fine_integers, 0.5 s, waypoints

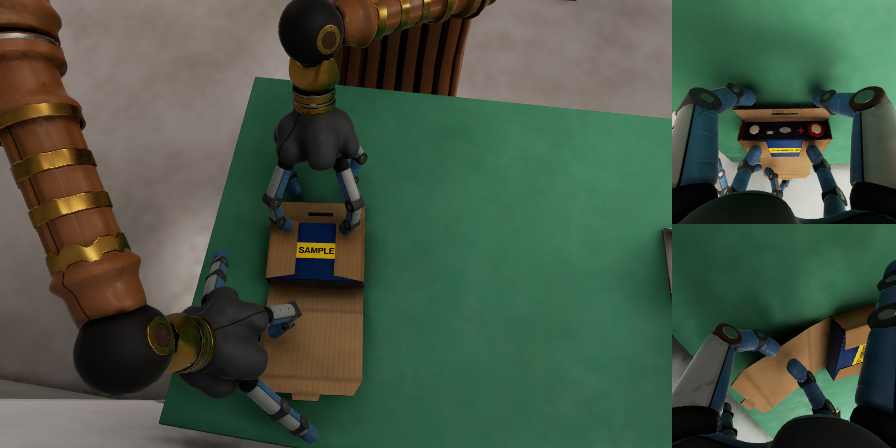R 765 -125 42, -19 24 -95, -60 74 31, 21, tips 0 -22 164, 146 0 157, 0 19 162, -146 0 157. L 536 -85 41, 43 4 -90, -70 65 -30, 113, tips 0 66 179, 66 0 179, 0 -67 179, -67 0 179. Base. Camera 832 14 708, -37 -9 -93, -16 99 -3
76496,-12480,4242,10045,-28330,-4504,2116,0,-2157,16415,14622,-2,15742,29,1920,16232,-14608,7,15730,53551,-8529,4057,-11464,24553,-2044,11274,0,6577,17895,6611,23,17890,-16,-6657,17861,-6656,45,17921,0,0,0

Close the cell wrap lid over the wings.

74349,-12509,7691,9853,-27680,-5955,1639,0,-1632,15983,14560,9,15720,29,1944,16251,-14615,7,15722,53336,-8462,2851,-11568,25002,-1886,9788,0,6602,17897,6652,23,17894,279,-5787,17810,-5659,144,17822,-6,8,0
